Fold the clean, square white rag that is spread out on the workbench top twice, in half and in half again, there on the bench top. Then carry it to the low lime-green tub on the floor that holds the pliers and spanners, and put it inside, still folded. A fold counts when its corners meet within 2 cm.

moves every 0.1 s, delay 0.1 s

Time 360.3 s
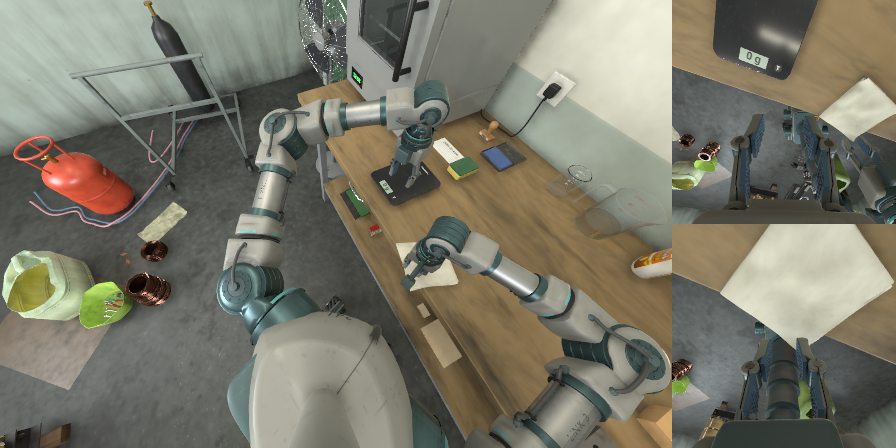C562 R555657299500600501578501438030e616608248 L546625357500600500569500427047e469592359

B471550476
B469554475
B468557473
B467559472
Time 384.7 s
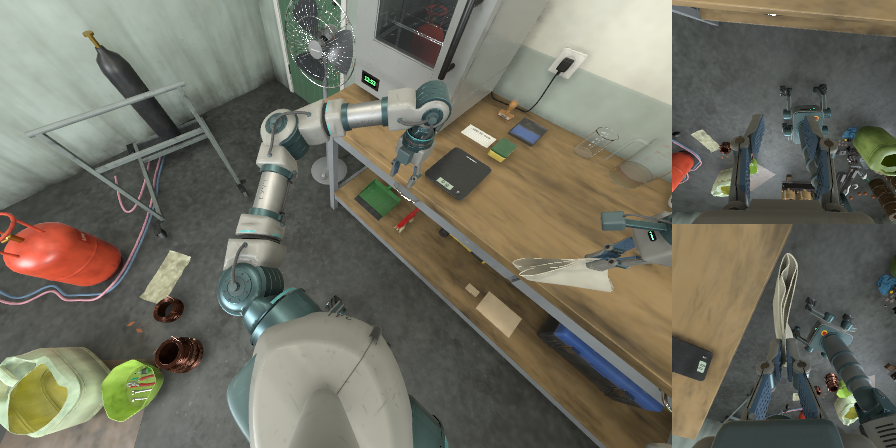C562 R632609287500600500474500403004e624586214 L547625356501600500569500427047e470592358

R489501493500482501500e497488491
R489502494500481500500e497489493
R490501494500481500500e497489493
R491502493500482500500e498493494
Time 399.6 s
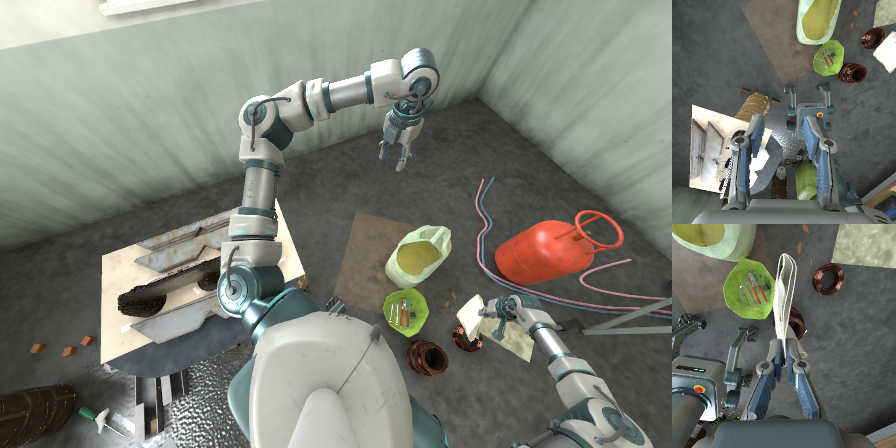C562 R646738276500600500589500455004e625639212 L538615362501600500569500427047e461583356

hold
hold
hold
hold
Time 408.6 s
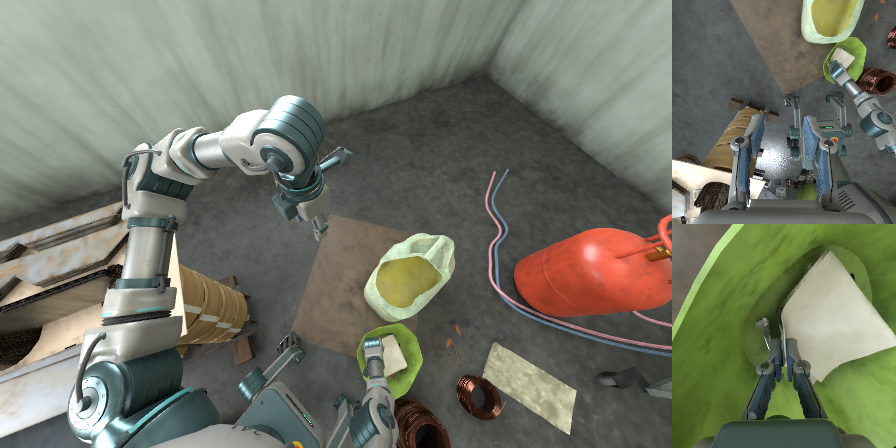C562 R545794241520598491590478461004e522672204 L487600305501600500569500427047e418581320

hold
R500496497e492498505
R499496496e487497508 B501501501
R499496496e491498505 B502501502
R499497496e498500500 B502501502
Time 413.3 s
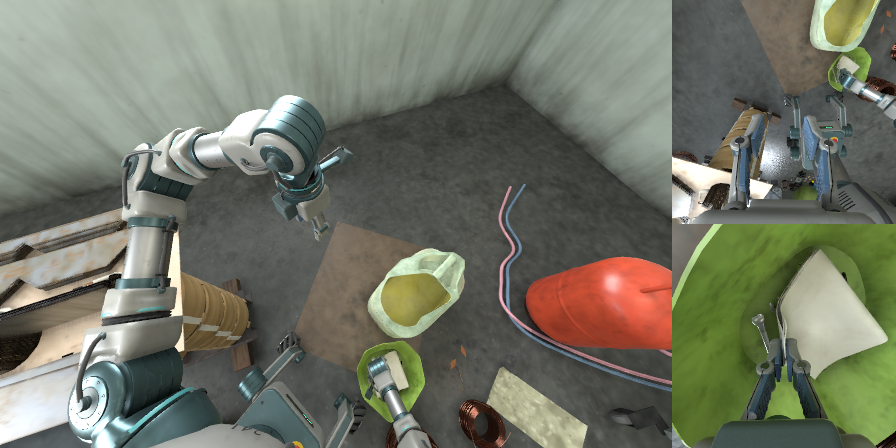C562 R546791224516598492588482455004e549674178 L487600305501600500569500427047e418581320

R496503502501500502500
R496502502
R497502501501500501500
R497502501501500502500
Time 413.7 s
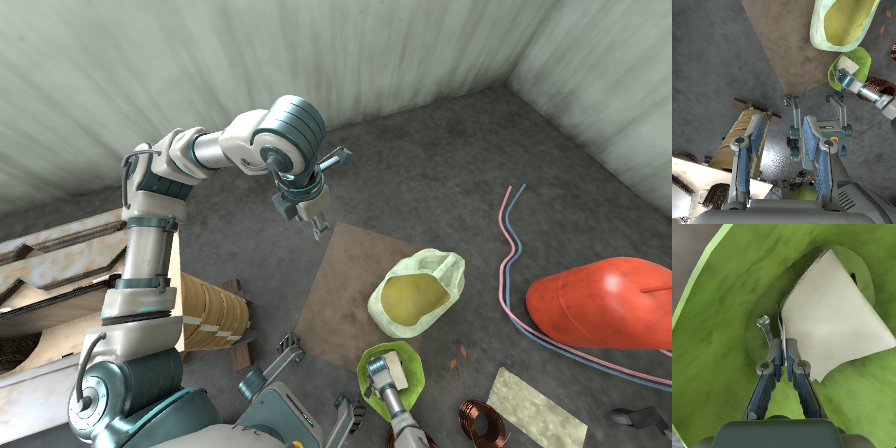C562 R545792225514599493588485455004e547675180 L487600305501600500569500428047e417581320

R496502501501500502500
R496503501501500502500
R497503501502500502500
R496502501
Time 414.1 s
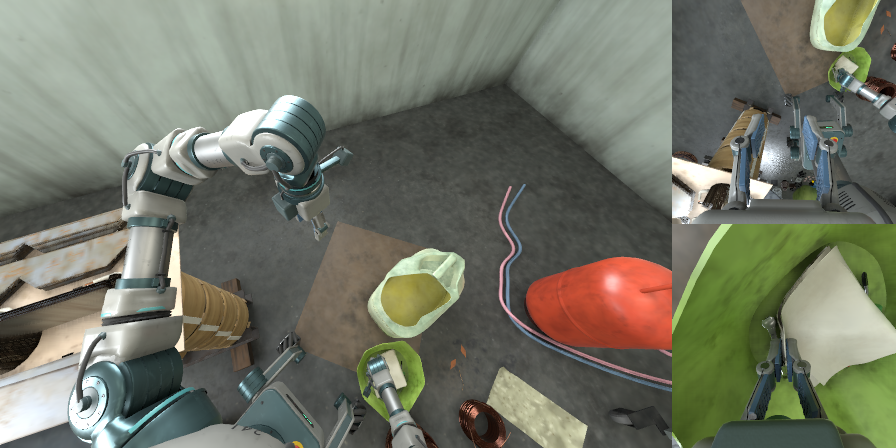C562 R544794225511599494588488455004e545676181 L487600305501600500569500428047e417581320

R496502501501500502500
R496503502501500503500
R497503502502500502500
R497502501502500502500
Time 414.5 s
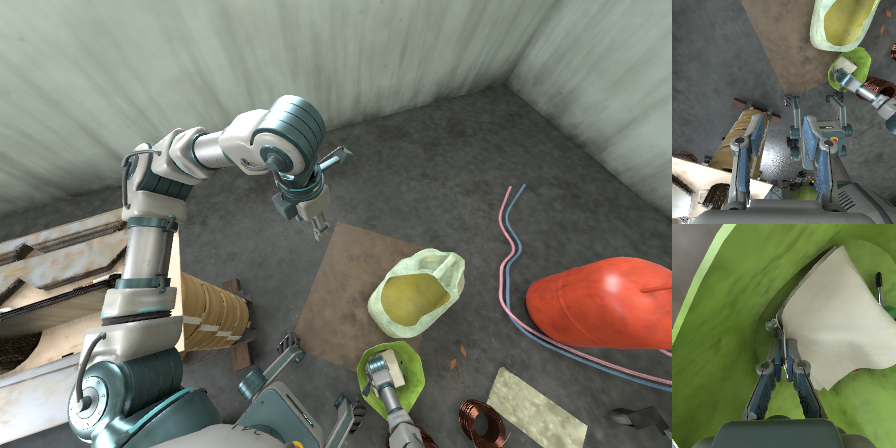C562 R542796226508600496589491454004e543676182 L487600305501600500569500428047e417581320

R497502501502500503500
R497502501
hold
hold
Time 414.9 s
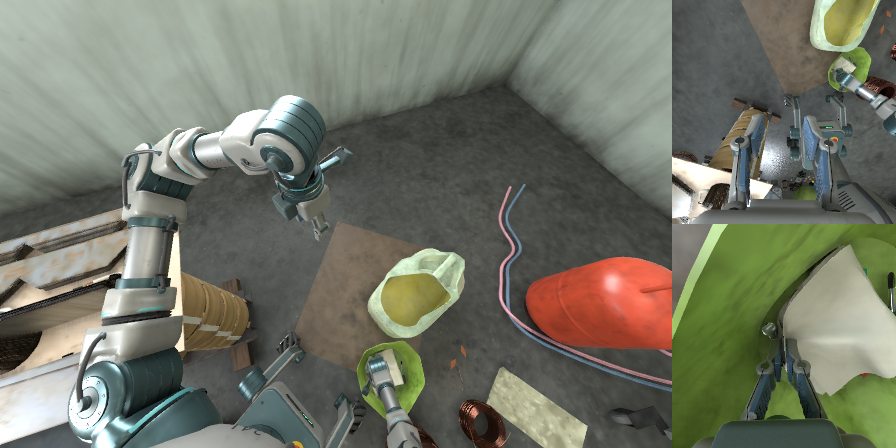C562 R541798227505600498589494454004e541677183 L487600305501600500569500428047e418581320

hold
R499498499500500501515
R498498499500499502505
R498498500501499502507
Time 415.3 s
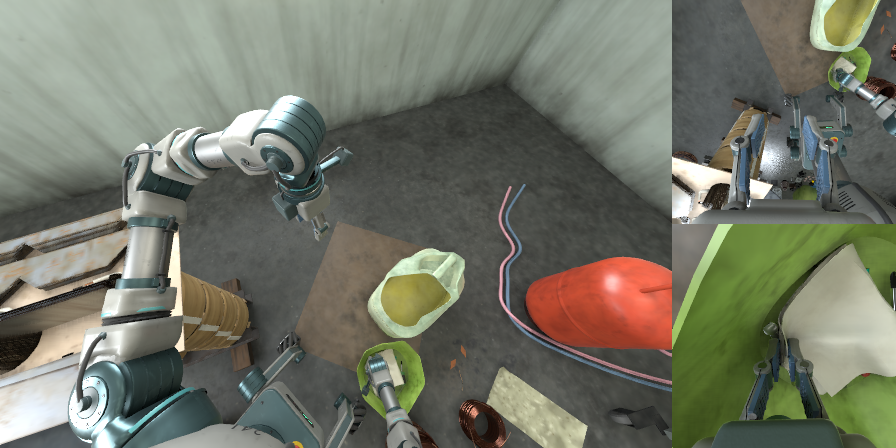C562 R541798227504600498589495454013e541677183 L487600305501600500569500427047e418581320

R498496500501500502500
R498495499501500502511
R499494499501500502500
R499493499501500502504
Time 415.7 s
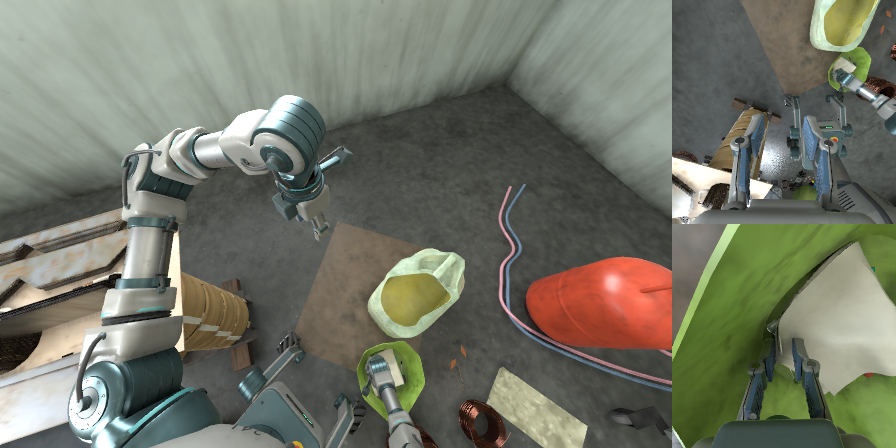C562 R540797227501600499589498455020e542677182 L487600305501600500569500427047e418581320

R500490500
R500488500500500501504
R501488499
R500487499
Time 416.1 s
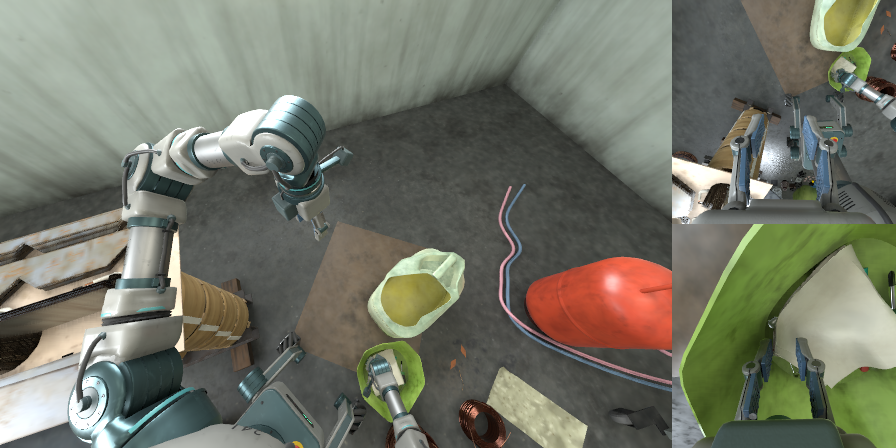C562 R540793227500600500589500455028e547675179 L487600305501600500569500427047e418581320

R500485499
R500484500
R501481499
R503478498
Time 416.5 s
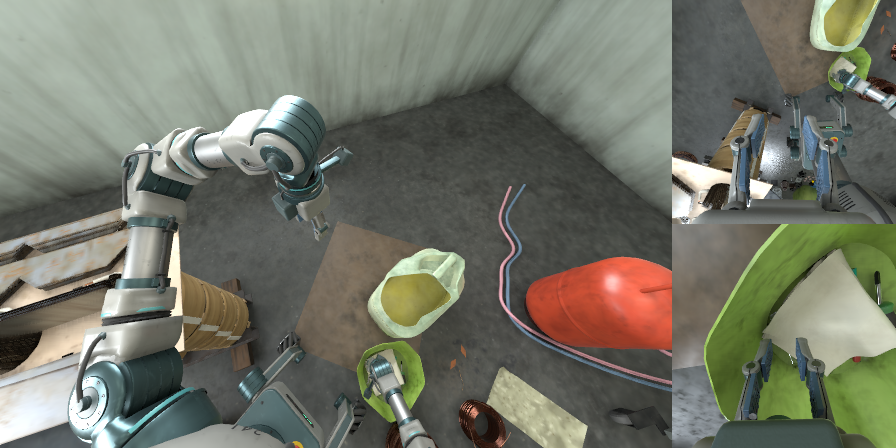C562 R540787227500600500589500455028e552673175 L487600305501600500569500427047e417581320

R504477497
R505476497
R505477496
R505480496
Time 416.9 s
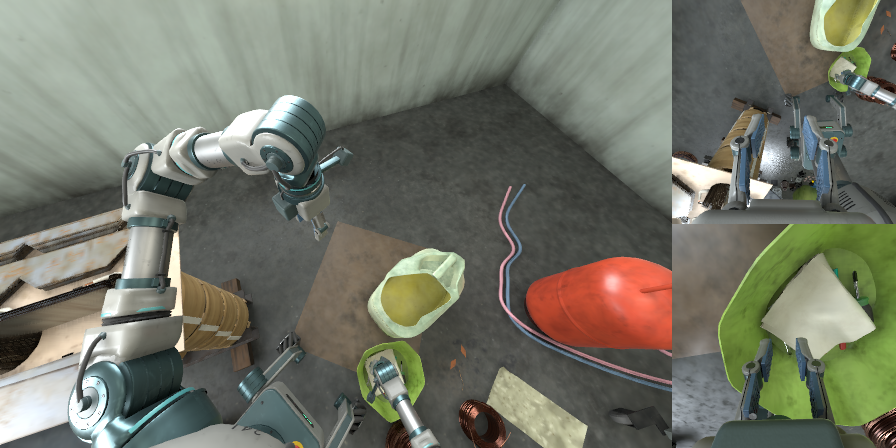C562 R542777226500600500589500455028e560669170 L487600305501600500569500428047e417581320

R503488497
hold
hold
hold
hold
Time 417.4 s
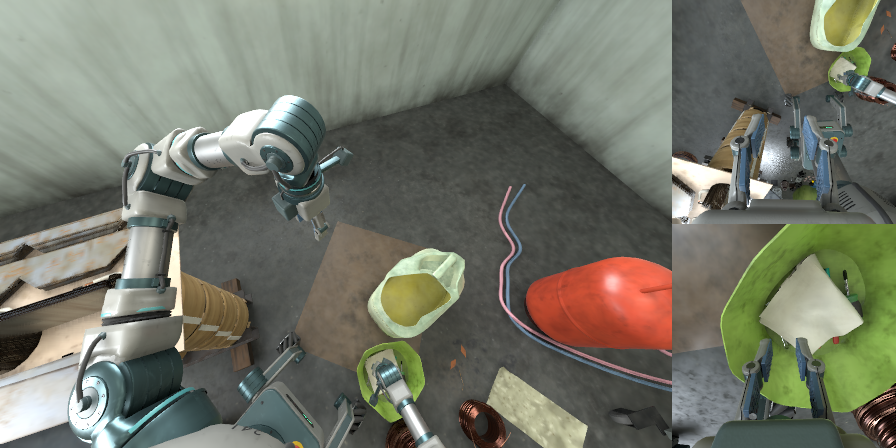C562 R543773225499600499589500455028e564667167 L487600305501600500569500428047e417581320

hold
R501499499
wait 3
R504484496501501500500
R508469492501502499500
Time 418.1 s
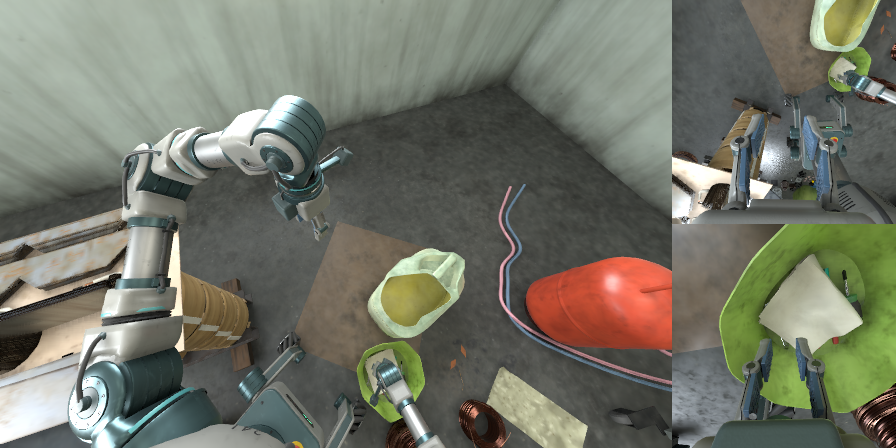C562 R544773225499600499589500455028e564667167 L487600305501600500569500427047e417581320

R512459489501502499500
R515456485500503500500
R520460479500504500500
R523465475500504500500
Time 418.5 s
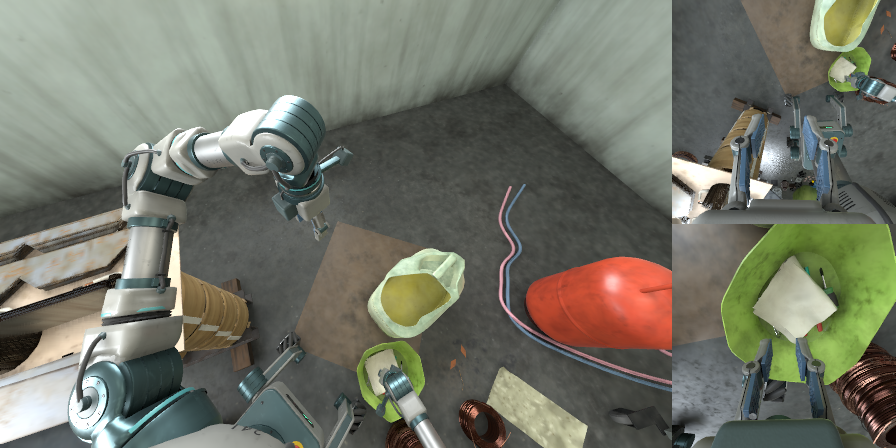C562 R549758220501600501588500452028e573658157 L487600305501600500569500427047e417581320

R525468472499504501500
R527469470500503501500
R527469469500503500500
R527468467500504500500
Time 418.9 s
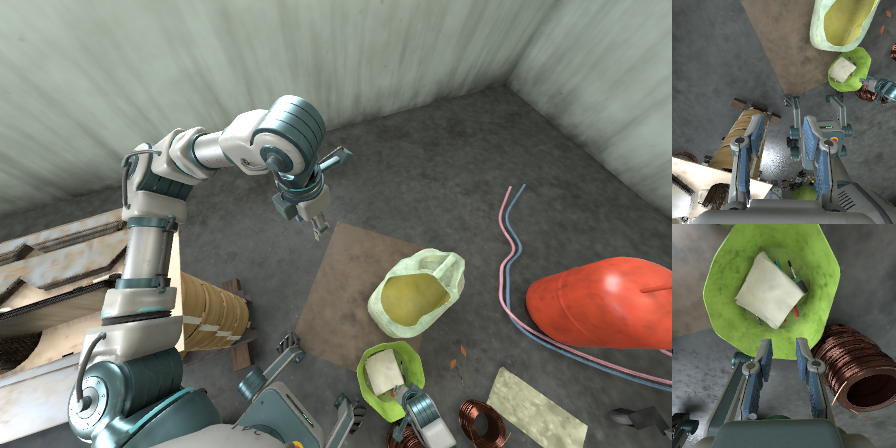C562 R560743208501600501585500447028e580646143 L487600305501600500569500428047e417581320

R528468468500504500500
R528470470499503500500
R526471473499503501500
R523473475500503501500
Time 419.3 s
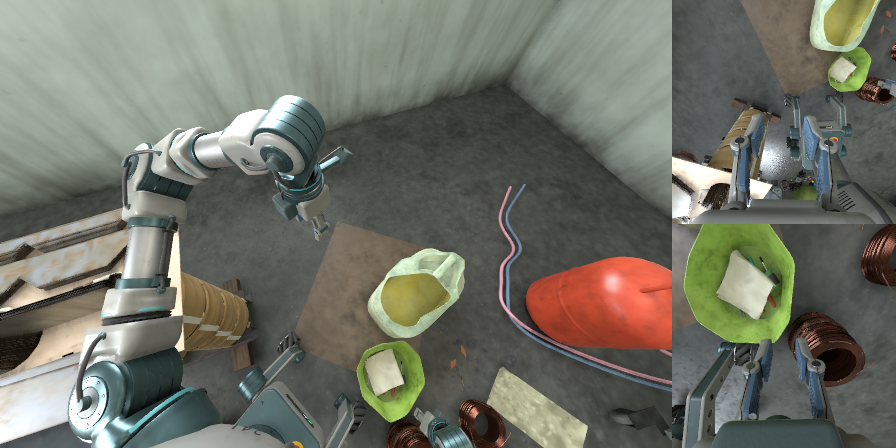C562 R572730194501600501582500443028e583631128 L487600305501600500569500428047e417581320

R519479480500502500500
R514484486500502500500
R507491493
R502496498
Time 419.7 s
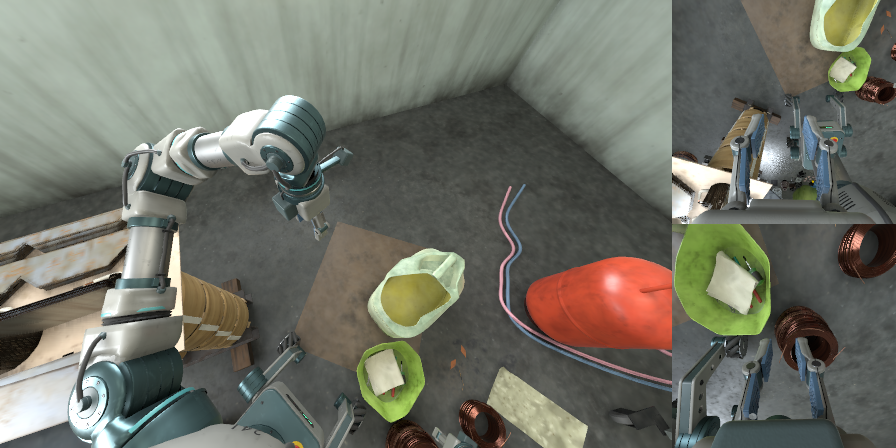C562 R580721186500600501580500440028e582621119 L487600305501600500569500428047e417581320

hold
hold
R495504504500505499500
R491509508500511499500
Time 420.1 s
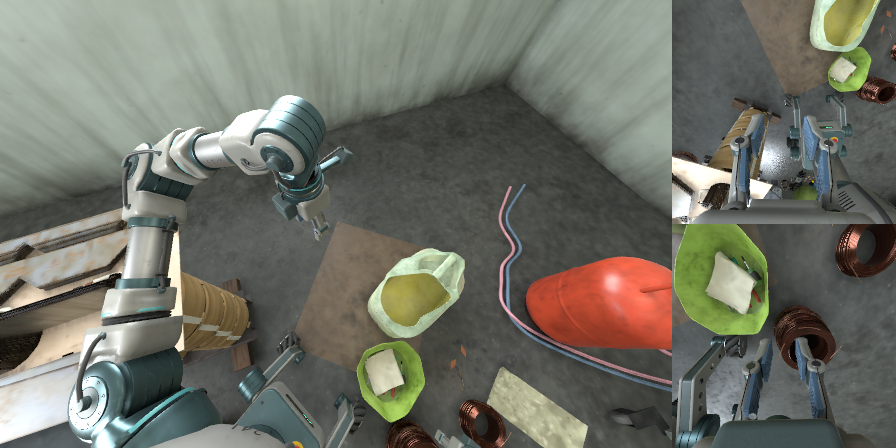C562 R581721185500600501579501439028e582620118 L487600305501600500569500428047e417581320

R489513510499514500500
R487515511500516500500
R486517512500518500500
R486518512500518500500
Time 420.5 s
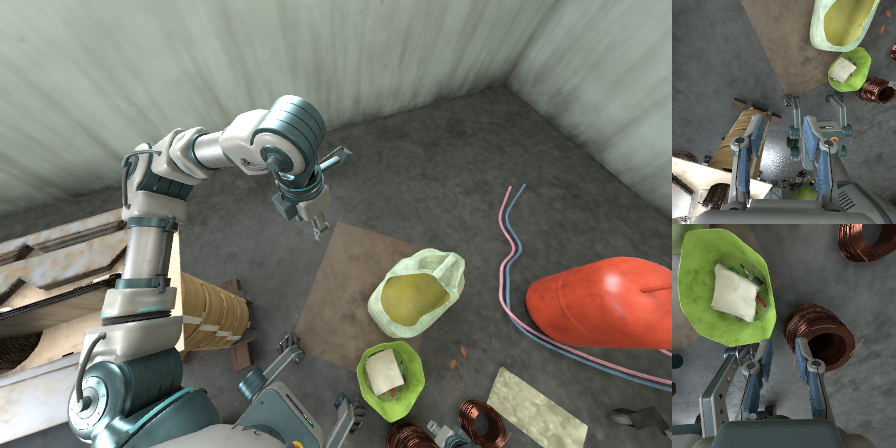C562 R576727189500600500566500424028e583627123 L487600305501600500569500427047e417581320

R487517512500518500500
R487516512500518500500
R487516513500517499500
R486516513500517499500
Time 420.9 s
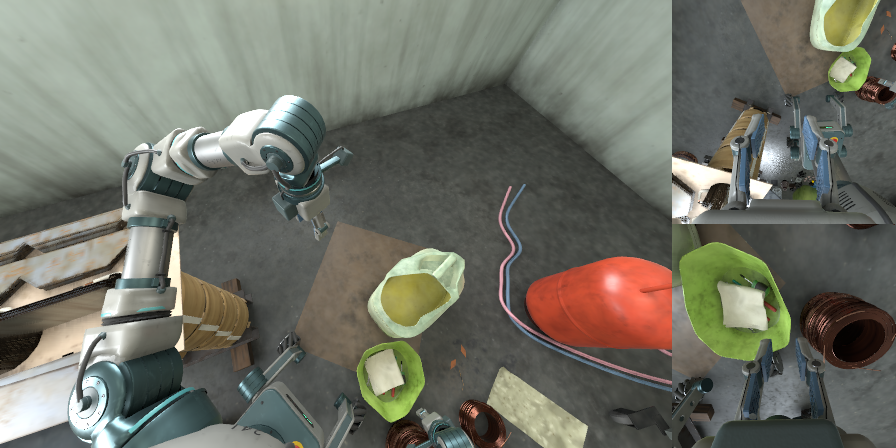C562 R571735195500600500542500409028e581636129 L487600305501600500569500427047e417581320

R485515513500518500500
R485515512500518500500
R487515511501517500500
R489514509501517499500
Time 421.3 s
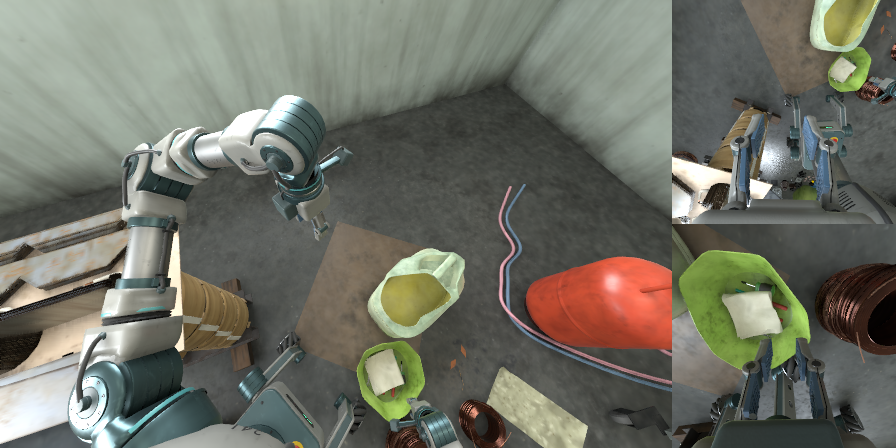C562 R564743201500600499516499401028e578645135 L487600305501600500569500427047e417581320

R490514508500517499500
R490516507500518500500e492516512
R488525509500518500500
R486535511501517500500
